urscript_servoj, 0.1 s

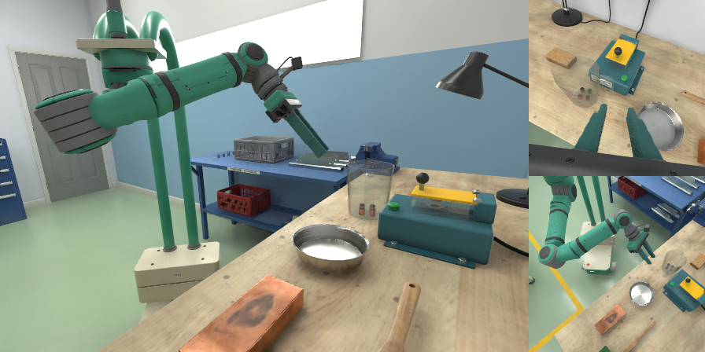R joints 1 82 -74 120 -121 84 52, 434 528 201, 29 57 -77, 89 -46 0, 37. Camera 1049 304 302, -96 13 -24, 14 99 -3
servoj([0.0180, 1.4292, -1.2847, 2.1014, -2.1094, 1.4665, 0.9095])
rq_move(182)

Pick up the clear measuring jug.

servoj([-0.0360, 1.4204, -1.3135, 2.0433, -2.1544, 1.4426, 0.9116])
